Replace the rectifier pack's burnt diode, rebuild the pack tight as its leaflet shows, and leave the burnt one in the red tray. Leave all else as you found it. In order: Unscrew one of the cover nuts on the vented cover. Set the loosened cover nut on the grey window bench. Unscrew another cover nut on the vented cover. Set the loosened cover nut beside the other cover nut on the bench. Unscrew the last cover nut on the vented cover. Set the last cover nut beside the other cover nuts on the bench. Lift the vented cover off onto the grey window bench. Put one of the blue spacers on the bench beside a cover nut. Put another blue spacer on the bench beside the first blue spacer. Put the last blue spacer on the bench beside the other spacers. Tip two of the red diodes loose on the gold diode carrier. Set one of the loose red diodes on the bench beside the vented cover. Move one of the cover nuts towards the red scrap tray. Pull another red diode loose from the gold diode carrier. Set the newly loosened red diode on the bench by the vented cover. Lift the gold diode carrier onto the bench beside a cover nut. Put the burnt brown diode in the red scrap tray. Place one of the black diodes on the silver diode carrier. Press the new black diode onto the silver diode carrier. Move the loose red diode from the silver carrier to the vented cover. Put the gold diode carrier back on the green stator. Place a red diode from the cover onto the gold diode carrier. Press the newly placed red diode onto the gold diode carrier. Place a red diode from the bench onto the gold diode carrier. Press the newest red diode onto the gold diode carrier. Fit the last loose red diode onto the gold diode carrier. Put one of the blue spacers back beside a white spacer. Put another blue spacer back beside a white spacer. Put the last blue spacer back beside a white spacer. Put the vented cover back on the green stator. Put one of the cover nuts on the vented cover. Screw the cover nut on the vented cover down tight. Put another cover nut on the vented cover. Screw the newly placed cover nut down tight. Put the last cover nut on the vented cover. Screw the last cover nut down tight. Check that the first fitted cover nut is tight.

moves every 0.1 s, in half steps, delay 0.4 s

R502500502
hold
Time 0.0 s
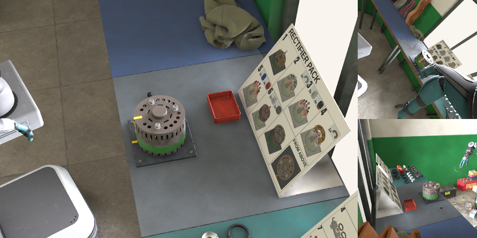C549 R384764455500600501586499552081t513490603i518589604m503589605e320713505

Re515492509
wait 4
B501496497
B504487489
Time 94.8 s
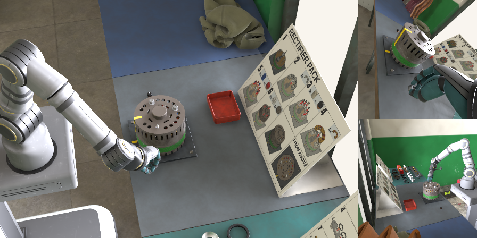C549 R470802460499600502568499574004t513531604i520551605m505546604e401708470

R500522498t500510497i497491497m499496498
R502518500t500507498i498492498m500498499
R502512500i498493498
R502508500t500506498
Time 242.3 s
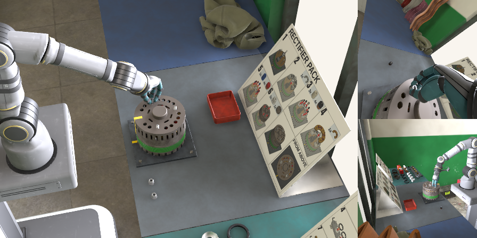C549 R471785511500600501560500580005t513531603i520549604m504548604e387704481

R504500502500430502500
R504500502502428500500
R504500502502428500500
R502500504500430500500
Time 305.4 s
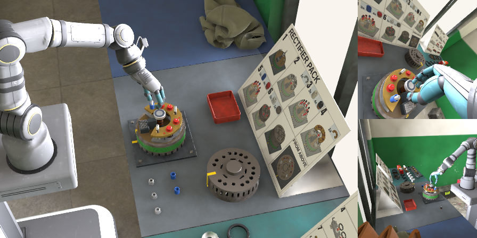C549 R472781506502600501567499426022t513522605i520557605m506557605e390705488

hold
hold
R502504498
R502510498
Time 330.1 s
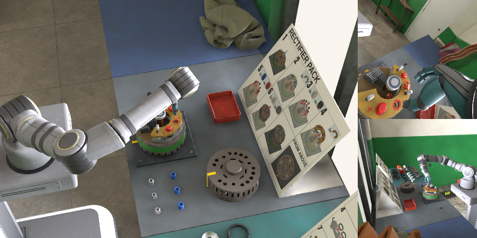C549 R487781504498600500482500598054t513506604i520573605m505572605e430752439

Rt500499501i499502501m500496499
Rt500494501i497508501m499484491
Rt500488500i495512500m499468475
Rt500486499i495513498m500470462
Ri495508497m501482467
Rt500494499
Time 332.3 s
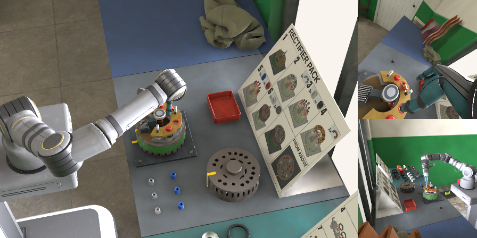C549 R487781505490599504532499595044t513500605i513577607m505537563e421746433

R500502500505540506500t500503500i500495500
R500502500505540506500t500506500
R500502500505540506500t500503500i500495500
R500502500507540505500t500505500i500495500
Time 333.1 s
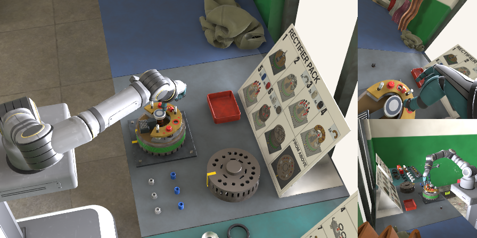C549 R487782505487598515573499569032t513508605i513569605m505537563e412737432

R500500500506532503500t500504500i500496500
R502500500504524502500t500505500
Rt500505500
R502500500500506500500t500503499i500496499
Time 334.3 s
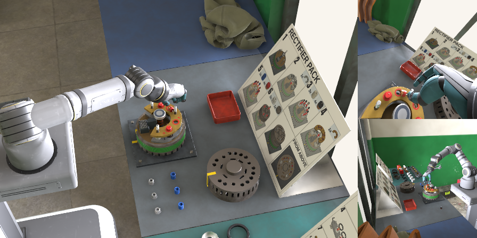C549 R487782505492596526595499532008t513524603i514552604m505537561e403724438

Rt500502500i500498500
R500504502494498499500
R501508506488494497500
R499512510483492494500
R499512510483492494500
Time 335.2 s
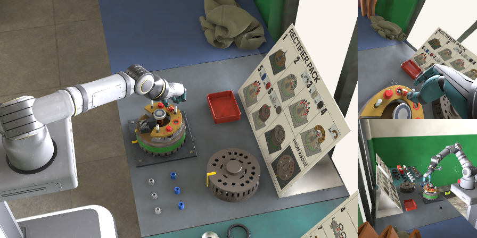C549 R487784506494598518593499535012t513522605i513556606m505537562e404722440

R502504502
R500508502
R500514502
R500516502
R500518502
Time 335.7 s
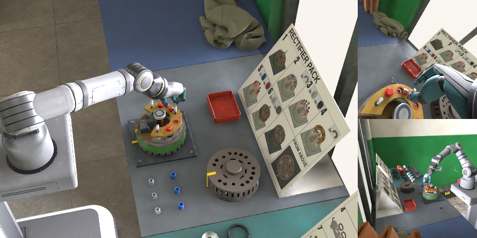C549 R487785506495599514593500537011t513522605i513556606m505537562e404721442

R500520502
R500520502
R498518502
R498516502
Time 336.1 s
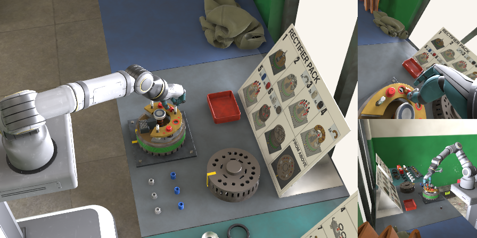C549 R487787507495599514593500537011t513522605i513556606m505537562e404721443

R500512502
hold
R500504500
hold
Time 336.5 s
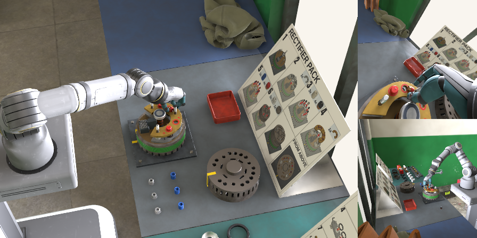C549 R487791507495599514593500537011t513523605i513556606m505537562e405720444

hold
R500504500t500499500
R500506500t500503500i500496500
Rt499505500i500494500
Rt499506500i500494500
Rt500503499i500496499
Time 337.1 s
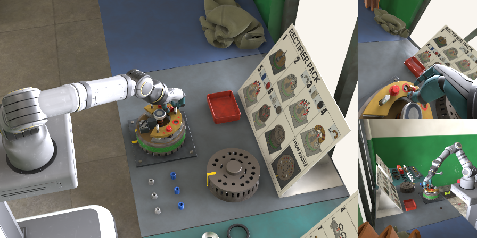C549 R487792507495599514593499537010t513524605i513556606m505537561e406720445

Rt501507498i501493498m500499500
Rt501509497i501491497m500500498
hold
Rm500500498
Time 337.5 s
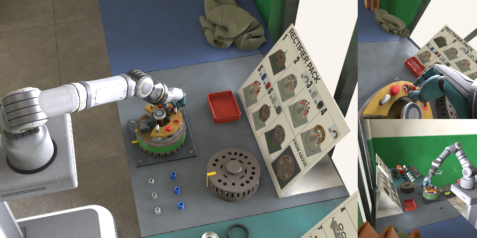C549 R487792507495599514593499537005t512527605i513552606m505537561e406720445

Rm500500498
Rm500500498
hold
Rm500500498
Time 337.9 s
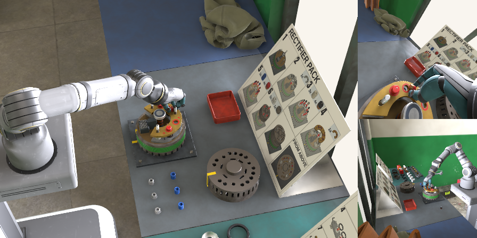C549 R487792508495599514593499538003t513528604i513551605m506537559e406720445

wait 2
R500498498m500500498
R500496500
R502492500
R502488500t500505499i501494498m500500499
R502482500t500504499i501495499m500500501
R502480500
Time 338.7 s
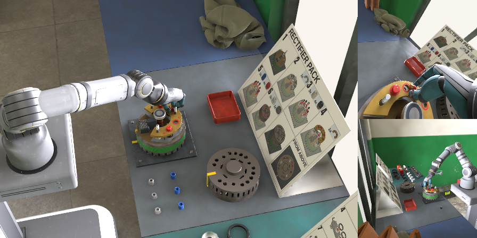C549 R487792507495599514593499537003t513528604i513551605m506538555e406720445

R504476500i501496499m500499502
R504474500m500499502
R504472500e497506492
R502474500
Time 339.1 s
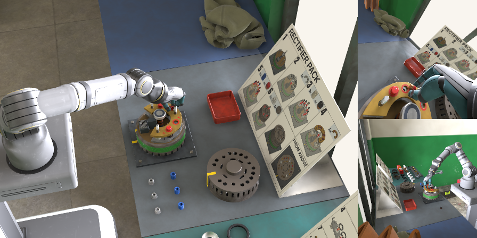C549 R487790507495599514593499537004t513528605i513551605m506538554e405720444

R502484500
R502492500
hold
hold
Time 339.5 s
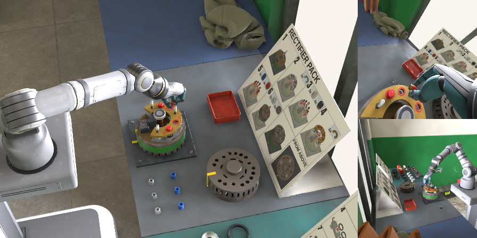C549 R487785507495599514593499537004t513528605i513551606m506537556e405720444

hold
R509496487496498498500
R517490472489494495500
R529482453481488492500
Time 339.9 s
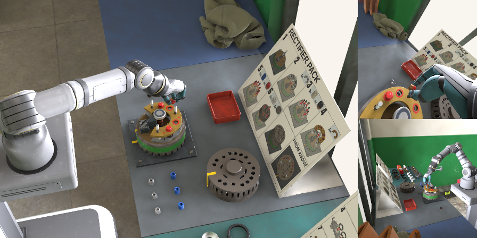C549 R488783507495599514593500537004t513528605i513551606m506536556e404721443

R538476440475482488500
R543476433470480485500
R546480435468480483500
R544486439468480481500
R543492443470480481500t501506499i500494498e509512491
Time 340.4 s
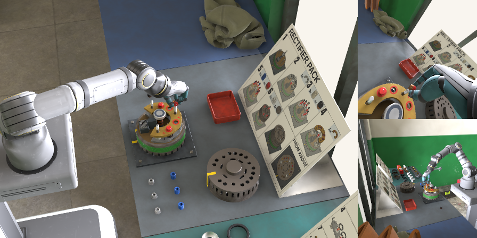C549 R490782503497600508591499541004t513528605i514551606m506536556e405721442

R541498448470480479500t502506498i501493498
R541504452470480479500t502507498i501492498m500501499
R540508456470480477500t501508498m500501498
R540510458472480477500i501491497
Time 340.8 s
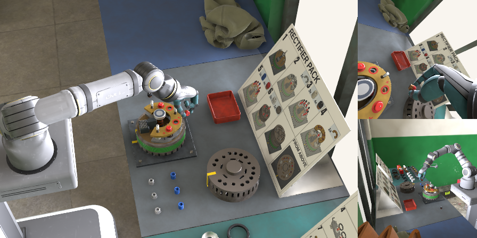C549 R499778490507599489585499552004t512528605i514551606m506536556e406723441

R538512458471482475500m500500498
R538514460473482475500m500500498
R536516462473482473500
R535518464475482472500t501507498i501495499e502500500
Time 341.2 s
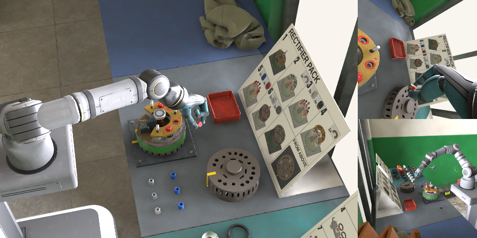C549 R508778480525592471576500565004t514528605i513551606m506537555e407725440

R533518469475482470500t500505498i500497499m500500501
R531518471475482470500m500500503
R528522477475482470500t500504499
R526526479477484470500
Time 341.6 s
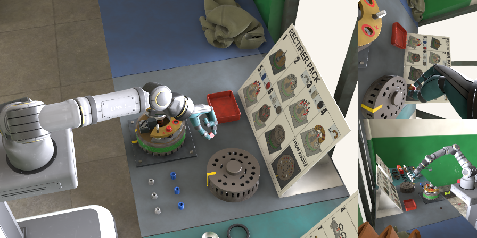C549 R514780473541582461569500572004t513527605i513550605m506537553e407725440

R526532479479484468500
R526536481478484466500
R526540483478486466500
R525544489478486466500t500506498i501494498e506646443
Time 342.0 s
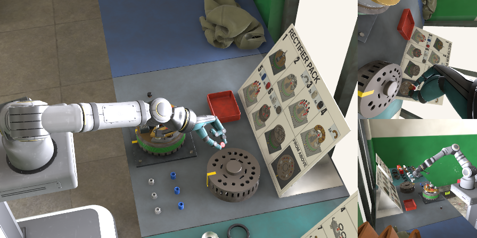C549 R521784467562564454559500581004t513528604i513551605m506537556e409728437

R519540494483488470500t500507498i501493498e497664454
R513532493488492477500m500500499
R507518493493496487500t500508498i501492498e489618487
Rm500500498
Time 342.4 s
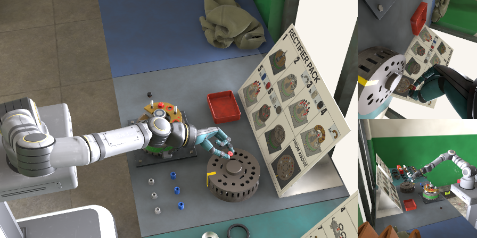C549 R526789464576546454552500585004t513527605i513551605m506537556e411744427

Rt500507498i501493498
Rt501504499i501495499
Rm500500501
R500500502m499500502
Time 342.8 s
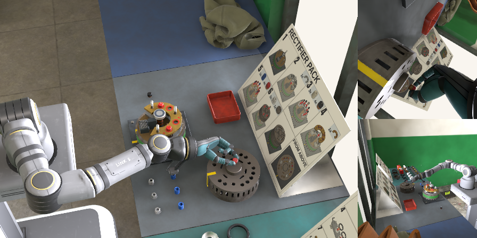C549 R529795462584530455547500588003t513528604i513551605m506537555e409773421

R500504502t500504499
R500508502
R500510500e498522500
R502512500m500499501
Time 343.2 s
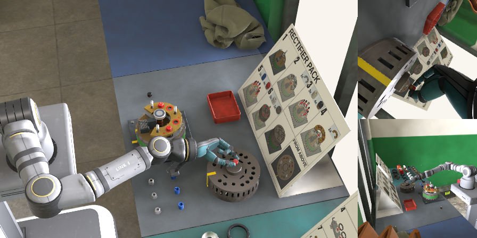C549 R529795462584529455547500588004t513528604i513551606m506537554e409773421

R502512500
R500510500
R500508500e498518502
hold
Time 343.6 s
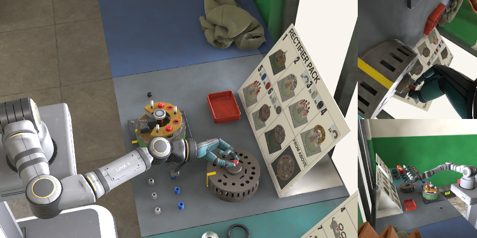C549 R529796463584529455547500588004t513528605i513551606m505537556e409775421

hold
hold
Rt501506499i501493498
Rt501507498i501493497m500501499
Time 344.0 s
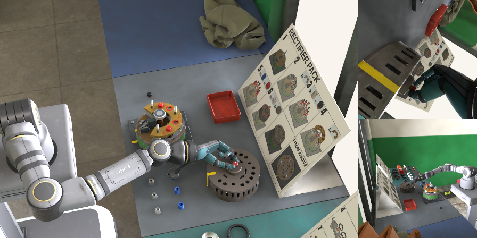C549 R529798463585529455547500588003t513528605i513551606m505536557e409778421

Ri501492497m500501498
Rt501508498i501491497
R502504500m500500498
R502506500m500500498
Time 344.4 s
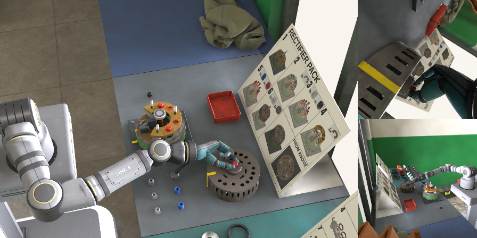C549 R529798463585529455547500588003t512528605i513551606m505536557e409779421

hold
hold
R502504500500500500500
Rt503509497i501492497
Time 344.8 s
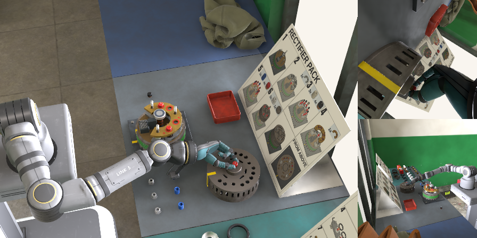C549 R529799463585529455547500588004t512528605i513550605m505537554e409780421

hold
hold
Rt502504499i501496499
Rt500500501i500499500
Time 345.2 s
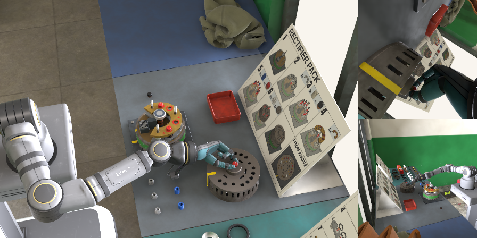C549 R529799463585529455547500588004t511528605i513550605m505537553e409780421

Rt500499500i500501500
Rt500498500i500501500
Rt500498500i500502500
Rt500497500i500503500
Rt501494500i500506500m500500502
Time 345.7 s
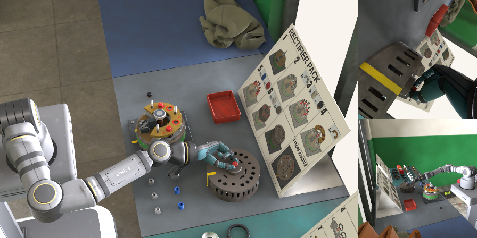C549 R529799463585529455547500588005t511527605i513551605m505537553e409780421

Rt501495500m500499506
Rm500500504
Rm500500505
Rm500500502
Rm500500502
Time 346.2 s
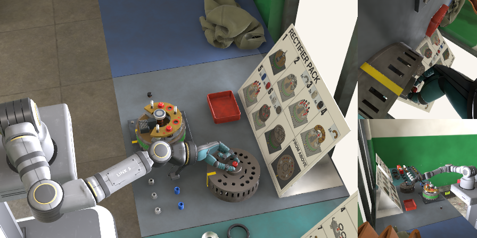C549 R529799462585529455547500588013t512521605i513557605m505537555e409780421

Rm500500502
hold
Rm500500502
hold
Rt501500500m500500501
hold
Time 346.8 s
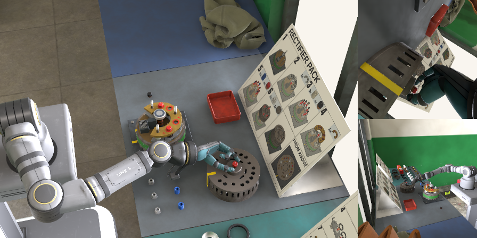C549 R529799463585529455547500588015t512520605i513558605m505537560e409780421

hold
R500496500
R500492500
R500484502
R500480502
R500472502
R500470500
R500478500
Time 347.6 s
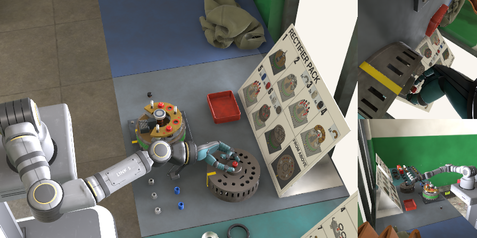C549 R529799462585529455547500588015t513520605i513558605m505537562e409780421

hold
hold
R502498500
hold
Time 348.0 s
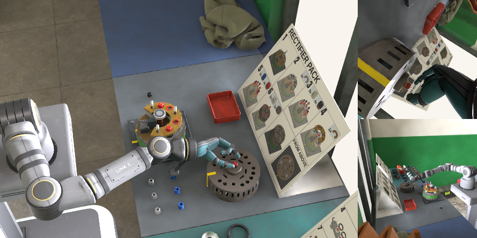C549 R529794463585529455547500588015t513520605i513558605m505537562e409776421

R500498500
R498490500503502506500
R496480500507502513500
R492466501512504523500
R488458501517506530500e501398510
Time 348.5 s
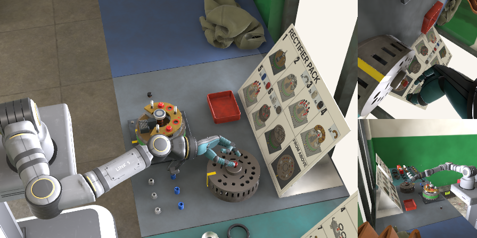C549 R529793463585529455547500588015t513520605i513558605m505537562e409775421

R482456502520508534500
R478460502520508534500
R474468503519508532500
R472478503521510532500
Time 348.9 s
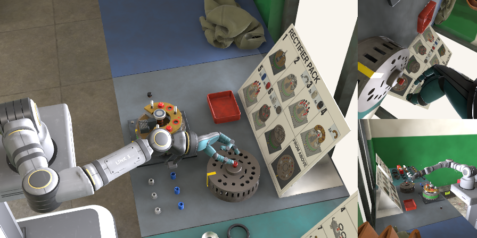C549 R528789462580539455549500587015t513520605i513558605m505537562e410767421

R470488501521512532500
R466496499524512534500
R462498500523512532500
R456502500523514532500
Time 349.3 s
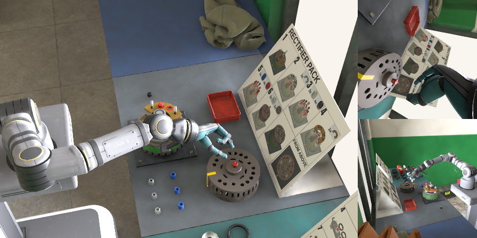C549 R523783463568560458553500585015t513520605i513558605m505537562e409749424

R452502499523514530500
R447506497523516530500
R443506498523516528500
R439508496525516528500
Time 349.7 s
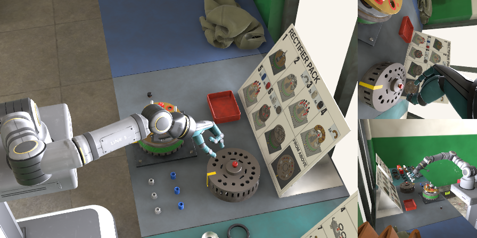C549 R516783463550578463560499580015t513520605i513558605m505537562e407744425

R435508495525518526500e464508484
R431512495525518526500t500498500i500502500
R427518495525518524500i500503500
R425524494524518522500
